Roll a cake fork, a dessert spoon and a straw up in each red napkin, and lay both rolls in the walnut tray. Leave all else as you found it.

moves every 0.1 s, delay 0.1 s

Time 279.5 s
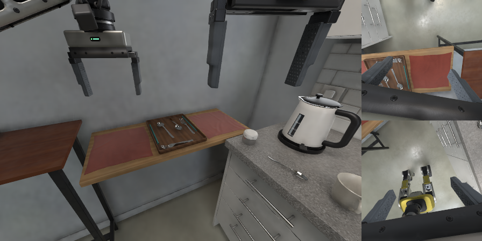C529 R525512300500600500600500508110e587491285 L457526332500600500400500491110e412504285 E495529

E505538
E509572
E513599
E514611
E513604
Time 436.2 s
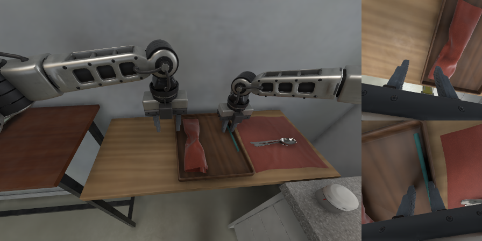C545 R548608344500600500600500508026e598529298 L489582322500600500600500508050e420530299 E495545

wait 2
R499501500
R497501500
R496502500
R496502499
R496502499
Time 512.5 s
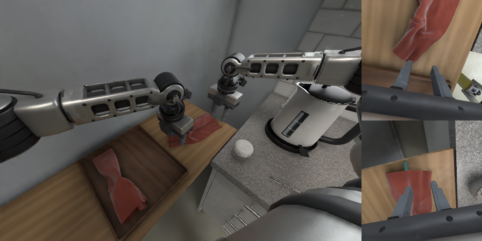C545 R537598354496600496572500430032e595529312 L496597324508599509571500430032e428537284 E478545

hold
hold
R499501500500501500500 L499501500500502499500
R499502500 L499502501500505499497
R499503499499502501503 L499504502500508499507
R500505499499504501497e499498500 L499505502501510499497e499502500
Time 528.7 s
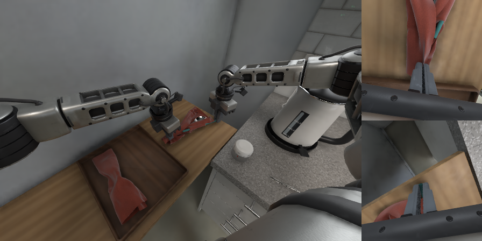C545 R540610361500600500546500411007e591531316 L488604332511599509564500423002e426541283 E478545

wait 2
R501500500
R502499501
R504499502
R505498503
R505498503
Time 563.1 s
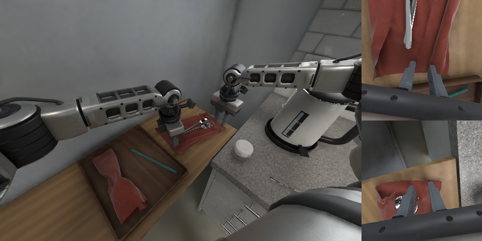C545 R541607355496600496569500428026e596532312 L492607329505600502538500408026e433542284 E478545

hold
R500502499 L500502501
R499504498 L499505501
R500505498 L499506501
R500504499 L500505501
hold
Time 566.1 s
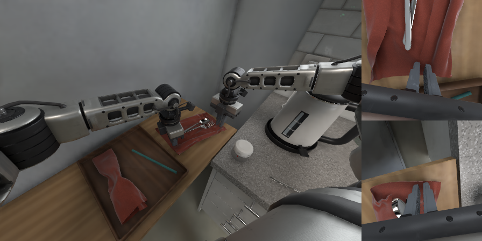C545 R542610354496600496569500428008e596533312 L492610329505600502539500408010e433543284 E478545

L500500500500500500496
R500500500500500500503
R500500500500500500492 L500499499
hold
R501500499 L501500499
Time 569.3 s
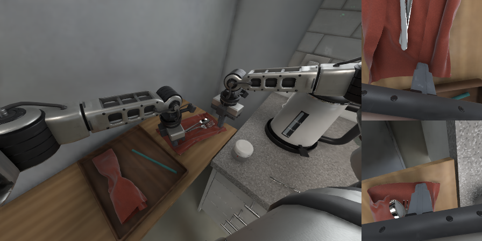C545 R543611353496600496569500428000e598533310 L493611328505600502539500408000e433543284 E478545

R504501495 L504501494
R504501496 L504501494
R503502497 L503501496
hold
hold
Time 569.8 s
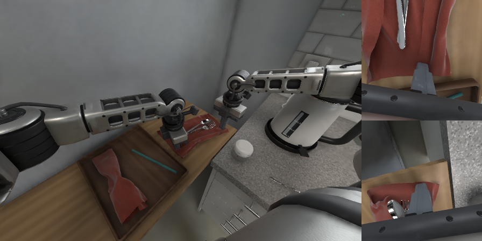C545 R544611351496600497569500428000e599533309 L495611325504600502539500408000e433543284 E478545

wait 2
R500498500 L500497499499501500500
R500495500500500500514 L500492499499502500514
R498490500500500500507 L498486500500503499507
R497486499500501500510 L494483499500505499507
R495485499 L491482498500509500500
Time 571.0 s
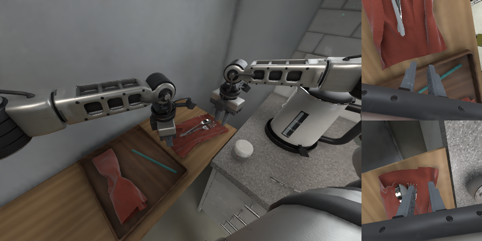C545 R537601350497600497565500424026e596531312 L486598322504600500512500401022e423536283 E478545

R480496499501503500500 L483496494500515501500
R480498498501503499503 L483499493500515501504
R481499497501503499500 L483501493500514501500
R481500497500503499503 L483501493500514501500
R482502497500503499500 L483501493500514501500
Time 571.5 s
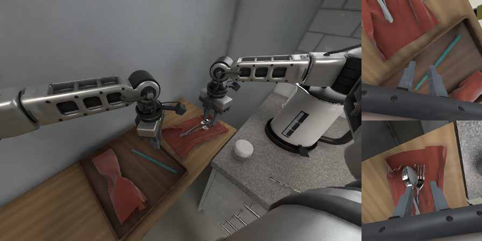C545 R527599349498600499560500420037e589530317 L477596318502600499484500401026e415534279 E478545

R483503497501503499500 L482502493500514501503
R484503497501503499500 L483503493500513501500
R485503496501503500503e488497507 L485503493500511501500e492500496
R488503497 L489502495500509501500
R492502499500501500500 L493501497500506501500
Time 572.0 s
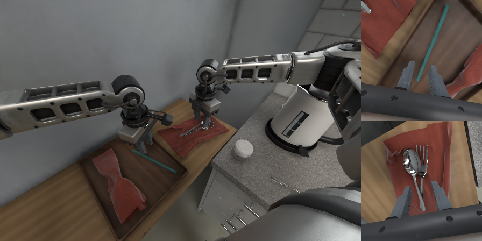C545 R518601347499600500556500417040e583530321 L468597314500600499461499408029e408534275 E478545

R497502500 L497501499
L499501500500501500504
hold
L500500500500500500497
hold
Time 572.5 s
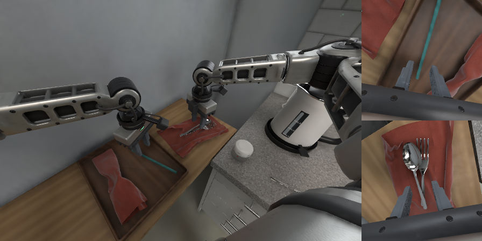C545 R516601347500600500555500417040e582530321 L467598314500600500457499410032e407534275 E478545

hold
R499501500 L500502500
R499503500500501500503 L500504500
R499505500 L499507500
R498507500500501500495 L499509500500501500496
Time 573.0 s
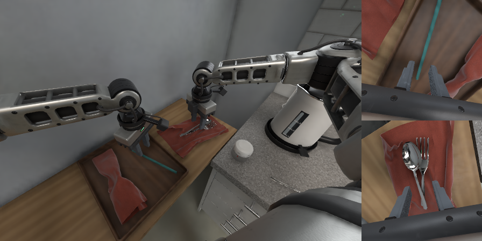C545 R516603347500600500555500416043e581531321 L467599314500600500457499410030e407535275 E478545

R498508500501502500500 L499511500500502500500
R498508500501502500496 L499512499
R498508499500501500500 L500512499500501500500
R498508498 L499512500501501500497
R499507498500501500500 L499512500501501500507
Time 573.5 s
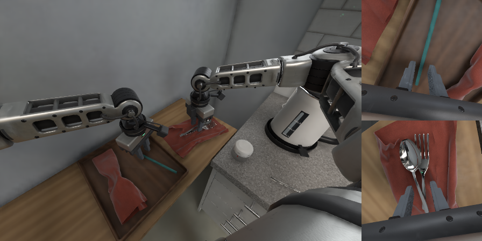C545 R515607347500600500553500415033e580532322 L466606314500600500455500411023e407538275 E478545

R499506499 L498511500
R500504500 L499508500
R500503501 L499505500
L499503500
hold
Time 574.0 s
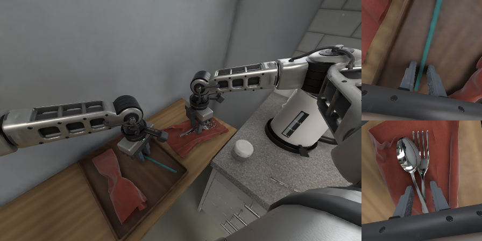C545 R515609347500600500552500415033e579533322 L466610314500600500454500411023e407540274 E478545

L500500500
R501500500500500500495 L500500500500500500495
R500500500
hold
hold
R500500501500500500495 L500500500500500500495
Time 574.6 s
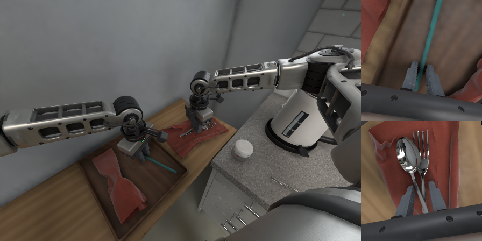C545 R515609347500600500552500415028e579533322 L466610314500600500454500411018e407540274 E478545

hold
hold
R500500499500500500495 L500500500500500500497
R499500500
hold
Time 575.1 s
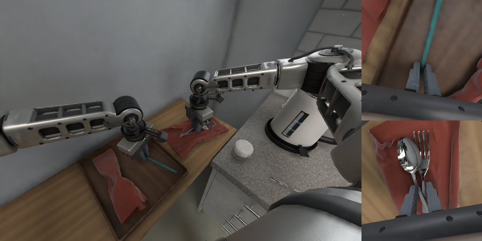C545 R515609347500600500552500415018e579533322 L466610314500600500454500411010e407540274 E478545

hold
R500500500500500500495 L500500500500500500497
hold
R500500500500500500496
hold
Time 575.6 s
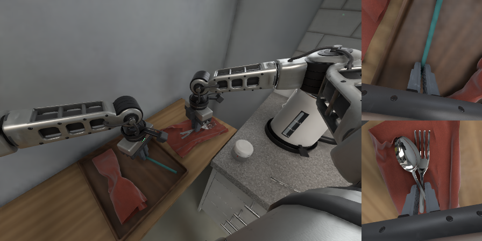C545 R514609347500600500552500415010e579533322 L466610314500600500454500411007e407540274 E478545

R499500501500500500497 L500500500500500500497
L500500500500500500505
R500501500
hold
R500501500500500500497
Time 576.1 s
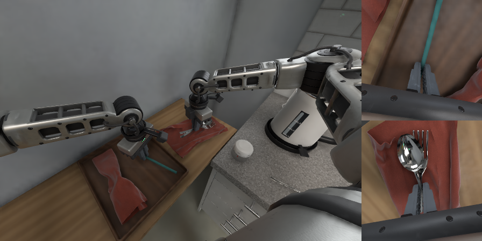C545 R514609347500600500552500415007e579533322 L466610314500600500454500411007e407540274 E478545

hold
R500500500
hold
hold
R500500501 L500497500
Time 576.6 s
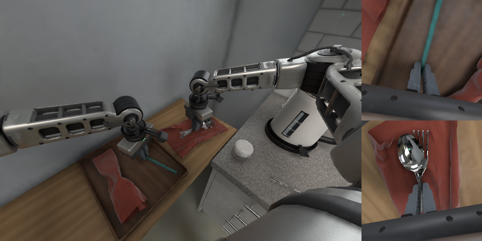C545 R514609347500600500552500415006e579533322 L466610314500600500454500411007e407540274 E478545

R500499501500499500500 L500495500499499500500
R500498500 L500492500499498500500
R499496499500499500500 L500490500500498500500
R499496499500499500500 L500488499500498499500
R499497499500498500500 L500487499500497499500
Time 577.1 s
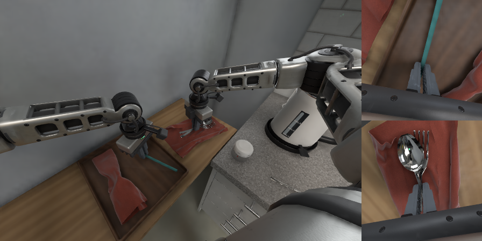C545 R514608347500600500553500415006e579533322 L466606314500600500456500410007e406538274 E478545

R499497499500497500500 L500489500500496500500
R499497499500496500500 L501491501500494500500
R499498499500496500500 L502491502500491500500
R499499499500496499500 L503490502500488500500
R499500498500496499500 L504491502500487500500
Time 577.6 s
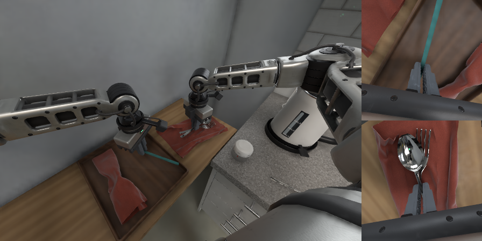C545 R513607347500600500559500419006e579532322 L466600314500600500468500405007e406536275 E478545

R499500498500496500500 L505492503500488500500
R499499498500496500500 L506492503500489500500
R499499498500496500500 L506493502500490500500
R499500498500497500500 L505495502500492500500
R499500498500498500500 L503497502500495500500
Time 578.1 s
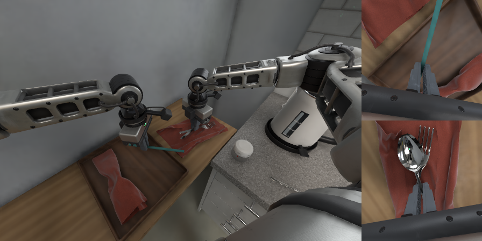C545 R513606346500600500564500424006e578532322 L469596315500600500489500401007e409534276 E478545

L502499501500497500500
hold
R500500500
hold
hold
R500500500500502500500
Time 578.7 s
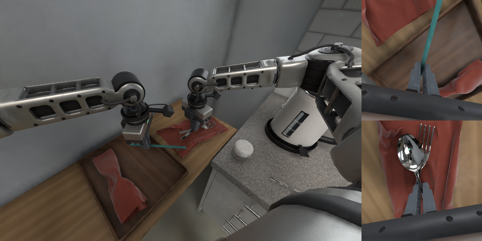C545 R513607345500600500565500424006e578532322 L470595316501600500493500400007e409534276 E478545

R500500501500504500500
R501500501500507500500
R501500501500509500500
R500499501500510500500
R499499502500512500500
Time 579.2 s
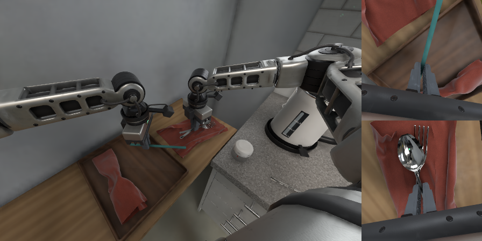C545 R513606346500600500555500416006e578533322 L470595316500600500493500400007e409534276 E478545

R499499502500512500500
R499500502500512500500
R499501503501512500500
R499501504501512500500
R499502503500509500500
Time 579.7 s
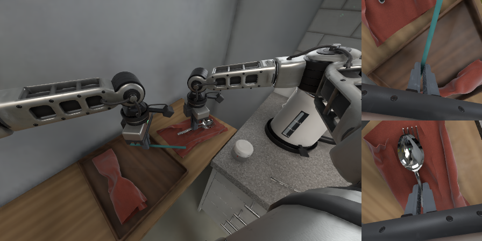C545 R512607347500600500534500406006e578533323 L470595316500600500493500400007e409534276 E478545

R499503501500506500500
R499503500
R500503500500501500508
R500502500
hold
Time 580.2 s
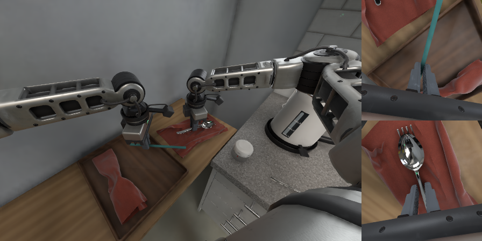C545 R512608347500600500528500404014e577534323 L470595316500600500493500400007e409534276 E478545

hold
R500500500500500500506
R500501500
R500502500
R500503500
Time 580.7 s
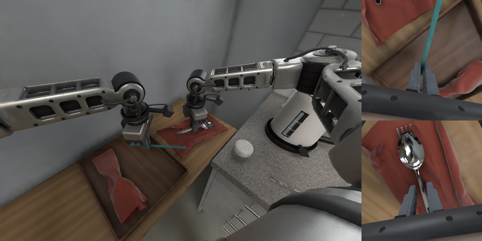C545 R512609347500600500528500404020e577534323 L470595316501600500493500400007e409534276 E478545

R500504500
R500503500
R500502500
hold
R500501500500500500495
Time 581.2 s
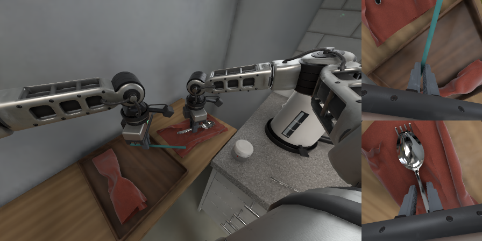C545 R512610347500600500528500404020e577535323 L470595316501600500493500400007e409534276 E478545

hold
hold
hold
R501500500500500500495
hold
R500500500
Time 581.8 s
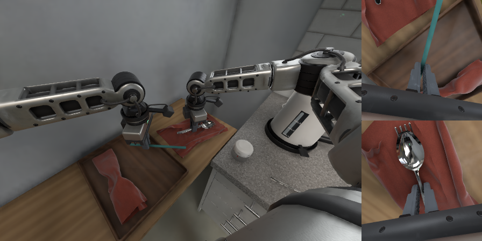C545 R512610347500600500528500404010e577535323 L470595316501600500493500400007e409534276 E478545

hold
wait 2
R500500500500500500503
R500500500500500500503
R500500500500500500497
hold
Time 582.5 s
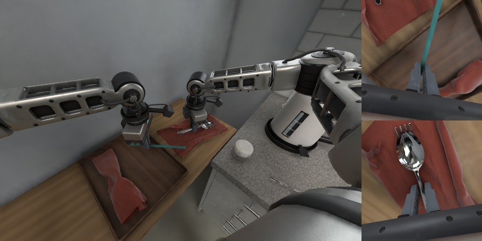C545 R512610347500600500528500404010e577535323 L470595316501600500493500400007e409534276 E478545

hold
hold
R500500500500500500497
hold
hold
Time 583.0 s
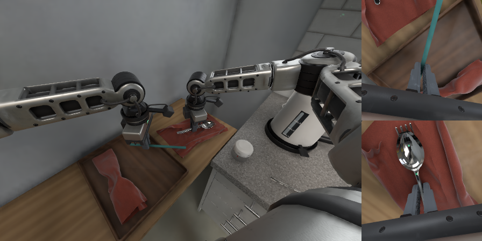C545 R512610347500600500528500404008e577535323 L470595316501600500493500400007e409534276 E478545

hold
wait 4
R500500500500498500500
R499499499500497501500
R499498499500495501500
R499498498500494500500
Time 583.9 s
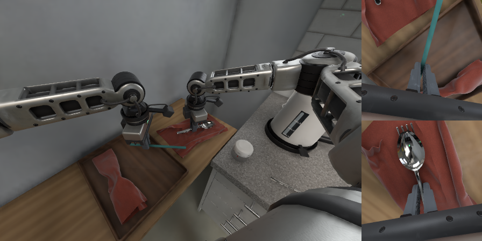C545 R512610347499600500533500405008e577535323 L470595316501600500493500400007e409534276 E478545

R498499498500493500500e498497501
R498499497500492500500
R497499496500491500500
R497500496500491500500
R496500496500491500500
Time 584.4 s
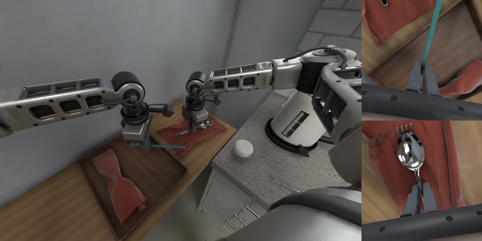C545 R511609345499600500547500411008e577534323 L470595316500600500493500400007e409534276 E478545

R496500496500492500500
R497500497500493500500
R498501498500494500500
R499502498500496500500
R500502499
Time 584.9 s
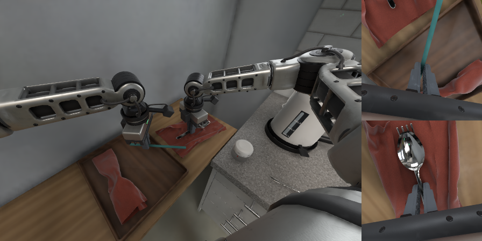C545 R509610344499600500557500418008e576534323 L470595316500600500493500400007e409534276 E478545

hold
hold
R500500500500500500506
hold
R501499500500500500508
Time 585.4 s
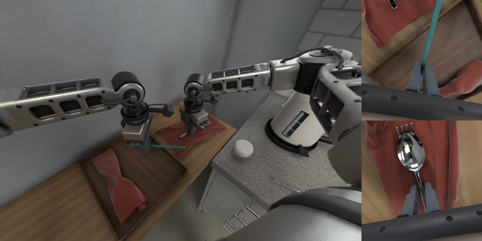C545 R509610344499600500557500418014e576534323 L470595316501600500493500400007e409534276 E478545

R500499500
R499498500
R499495500
R500491501
R501486502
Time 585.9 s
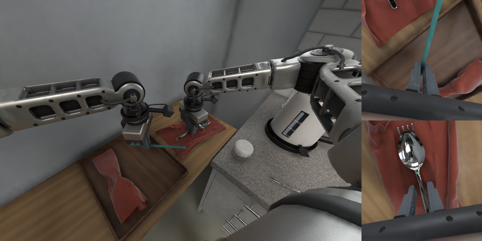C545 R509608344499600500557500418022e576533323 L470595316501600500493500400007e409534276 E478545

R502483503499500500503
R507483509
R512486516499500501500
R517489520499499502500
R519491523499499502500
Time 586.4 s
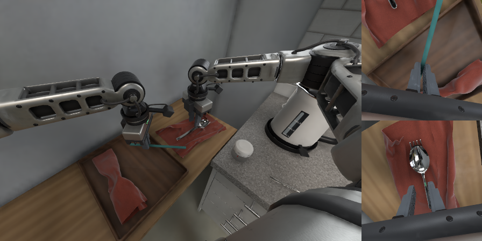C545 R514599350498600498558500418025e580530322 L470595316501600500493500400007e409534276 E478545

R518495522 L502500501500498500500
R516499520499499501505 L505500502500496500500
R516501519499499501500 L510501504500492500500
R517500519499499501500e502498499 L514501506500490500500e507501503
R517499519 L517501508500488501500e517501508
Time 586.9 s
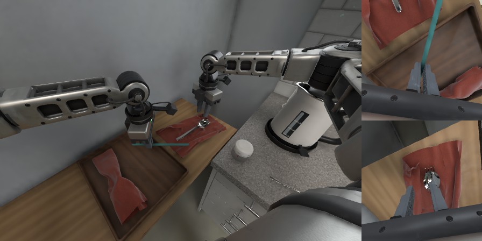C545 R523598361496600496559500419030e582531321 L474596317501600500503500400007e413534278 E478545

R517499520500499501500 L519501509500486501500e520500509
R518500521 L521500510500486500500
R517500521499499501500 L521499511500487500500
R515500518499499501500 L521500512500489500500
R514500515 L521502513501490500500
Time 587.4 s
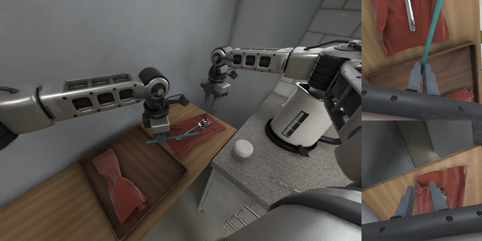C545 R533598372494600495561500420030e582531321 L485596323500600499528499404007e425535283 E478545

R512500512 L523503514501491500500
R508501508500500501500 L523503515500491500500
R504501504 L523504515500490500500
R501500502500500500500 L522505513501491499500
L521506512501492500500
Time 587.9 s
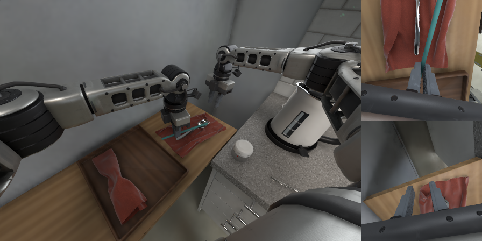C545 R536598376493600494561500420030e581532321 L497598331500600499544499410007e441536286 E478545

L519506513501492500500
L517508513501493500500
L512508510500496500500e521514496
Le511516497
hold
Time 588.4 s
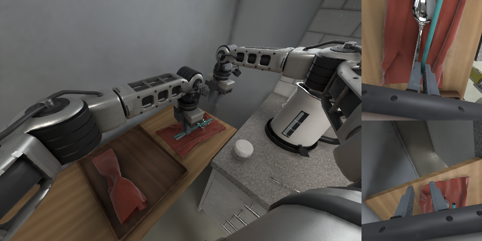C545 R536598376493600495561500421030e581532321 L504601336500600499553499415007e454541285 E478545

L499500500501500500500
hold
hold
L501501500
L502502500500500499500
L504504499501500498500
